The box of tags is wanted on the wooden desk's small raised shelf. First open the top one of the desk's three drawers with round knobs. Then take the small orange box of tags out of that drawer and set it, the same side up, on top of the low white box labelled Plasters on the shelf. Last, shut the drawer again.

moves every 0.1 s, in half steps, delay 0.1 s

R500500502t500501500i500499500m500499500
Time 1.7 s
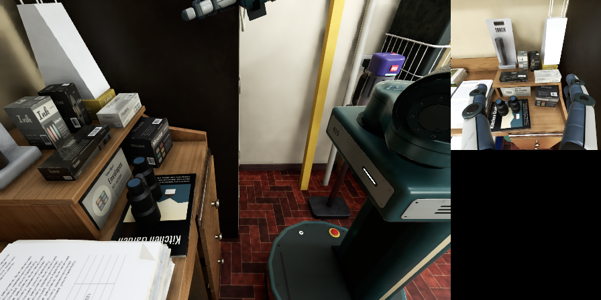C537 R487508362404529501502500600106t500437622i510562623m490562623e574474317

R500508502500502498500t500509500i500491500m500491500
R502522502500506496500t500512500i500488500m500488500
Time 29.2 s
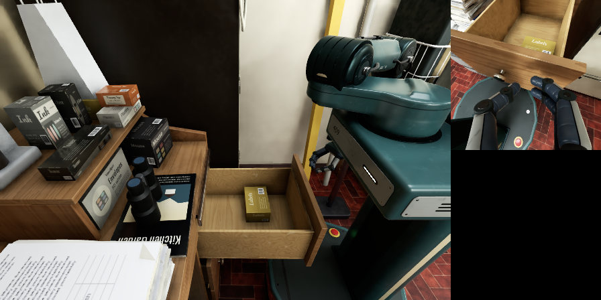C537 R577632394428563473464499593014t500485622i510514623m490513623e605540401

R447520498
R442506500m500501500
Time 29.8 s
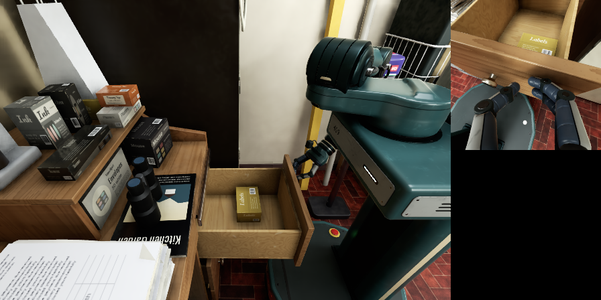C537 R558637394429564472464500593013t500484622i510510621m490515623e594544405

R383500499500506502500i500509503
R383500499500506502500i500510504
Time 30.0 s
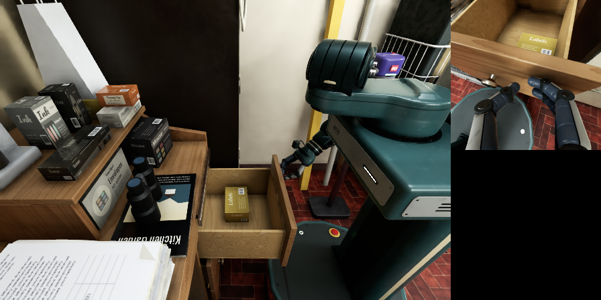C537 R547637394428564474466501594013t500484622i510509621m490515623e586544406

R383500499502506500500i500512504
R385500498502506500500i500512504
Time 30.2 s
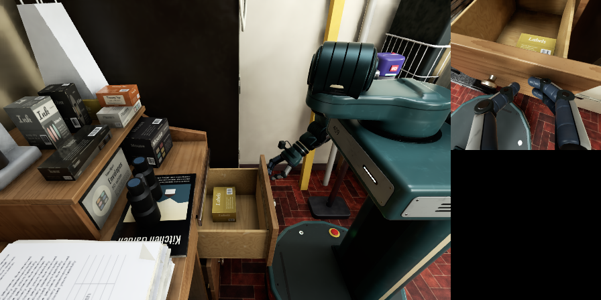C537 R532637394427564475468501595013t500485622i510510621m490515623e569543406

R385500500500508502500i500513504
R384498503500508502500i500513504
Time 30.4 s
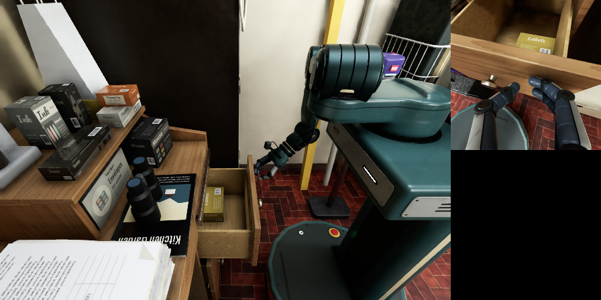C537 R523638394428565476469500595014t500485622i510511622m490515623e564543406

R388498502i500514504
R396498501502506502500i500515504
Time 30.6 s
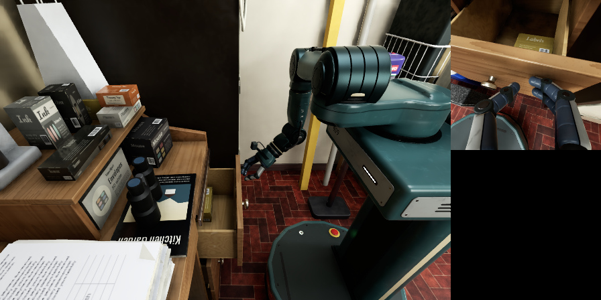C537 R511638394427564478472501596014t500485622i510511622m490515623e553544403

R412500502i500515504
R428498504i500515504
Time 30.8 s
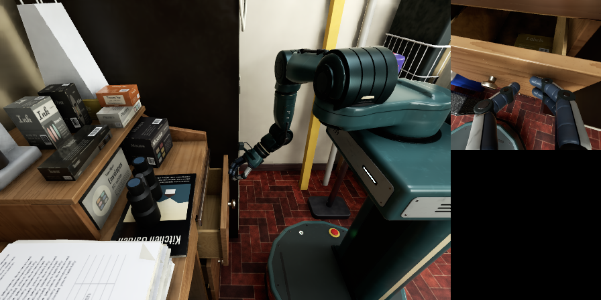C537 R500638394427565479473500596014t500485622i510512622m490515623e543544399

R448498504i500514503
R464498504
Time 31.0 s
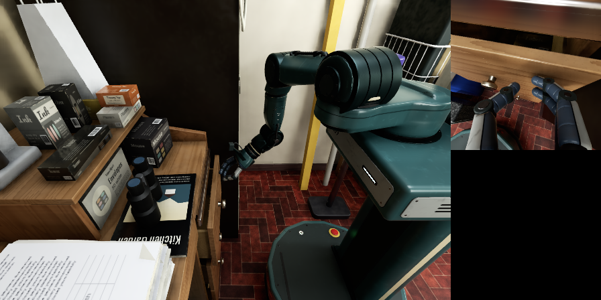C537 R493638394426565480474500596016t500484622i510515623m490515623e537544397

R482498502
R492498503i500509502
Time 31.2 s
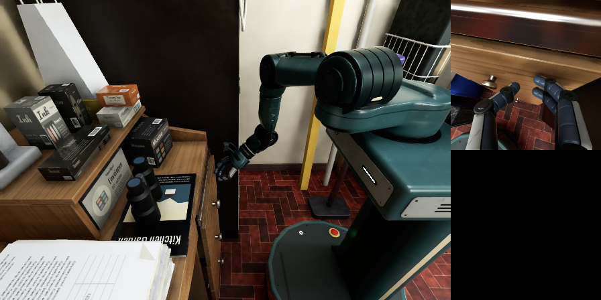C537 R489638394426564480474500597017t500484622i510518624m490515623e535545395

hold
Ri500508502
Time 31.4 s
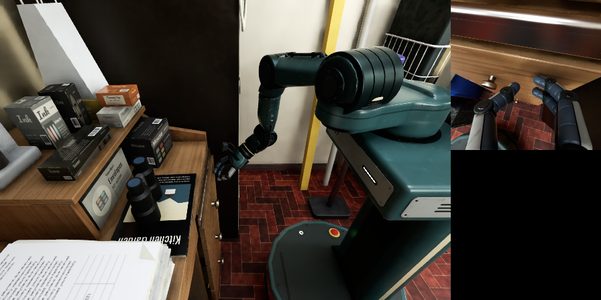C537 R489638394426564480474500597017t500484622i510517624m490515623e534545395

R496496502t500496500i500513502m500504500
R504492502t500487500i500523500m500513500
R514486502t500479500i500534498m500520500
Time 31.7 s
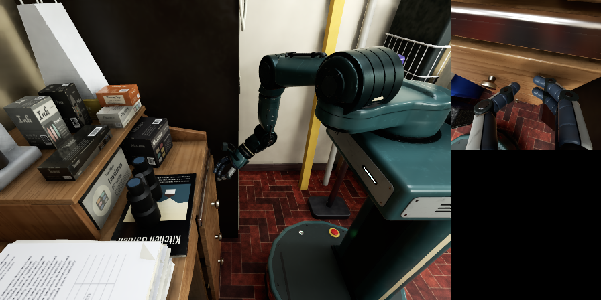C537 R489638394426564480474500597018t500484622i510517624m490515623e534545395

R534478502t500477500i500539494m500523500
R553472502i500526495
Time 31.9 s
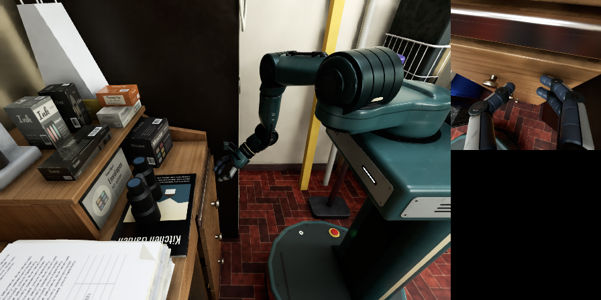C537 R491636394426564480474500597049t500470623i510539624m490528623e537542396

R561468501i500501499
R561466501i500489502
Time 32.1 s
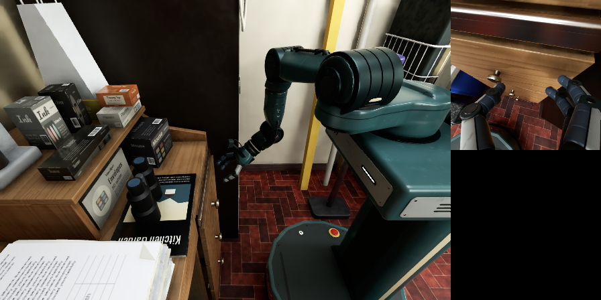C537 R497633394426564481475500597073t500460623i510555620m490539623e542538398

R552470500i500487503
R542478499
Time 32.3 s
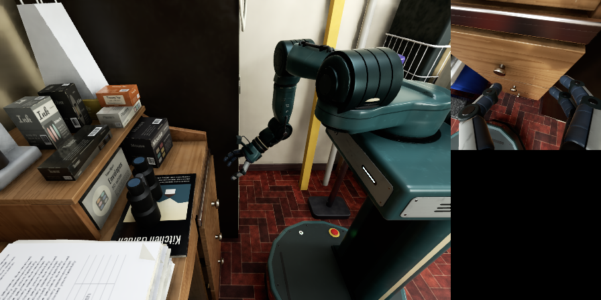C537 R502630394426564481475499597073t500458623i510550621m490541623e545537399

R530484501
R520490500
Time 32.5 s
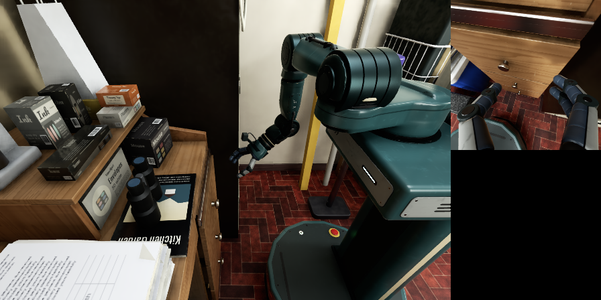C537 R507628394426564481475499597070t500458623i510544623m490541623e549534400

R510494499i500499500
hold
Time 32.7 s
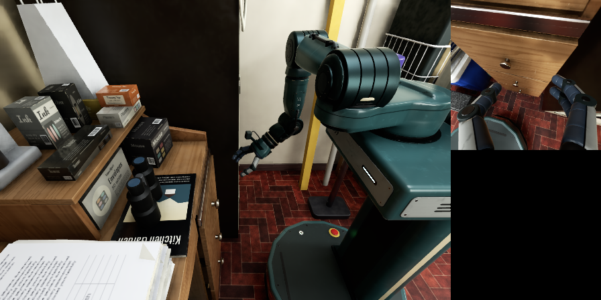C537 R509626394426564481474500597069t500458623i510542623m490541623e551533400

hold
hold
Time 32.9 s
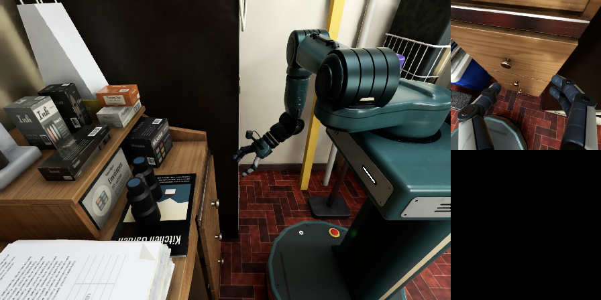C537 R509626394426564481474500597070t500458623i510542623m490541623e552532400

hold
hold
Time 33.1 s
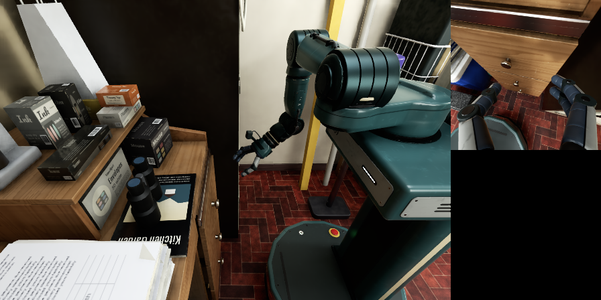C537 R509626394426564480474500597069t500458623i510542623m490541623e552532400

hold
hold
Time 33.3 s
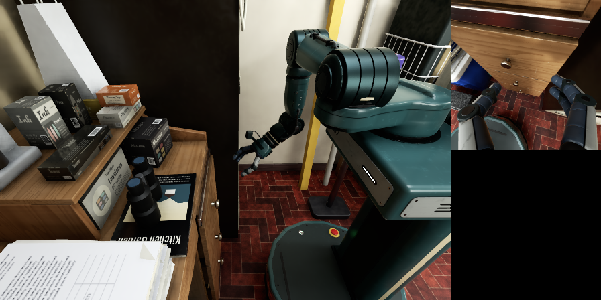C537 R509626394426564480474500597069t500458623i510542623m490541623e552532400

R500500500
hold
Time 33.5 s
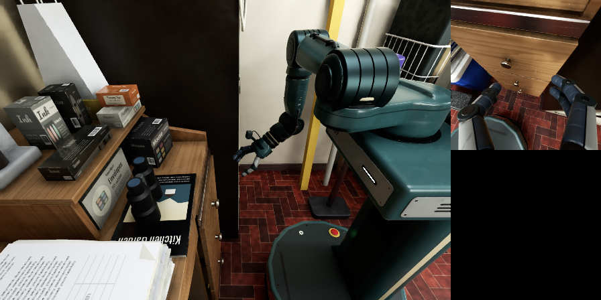C537 R509626394426564480474500597069t500458623i510542623m490541623e552532400

hold
hold
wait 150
done
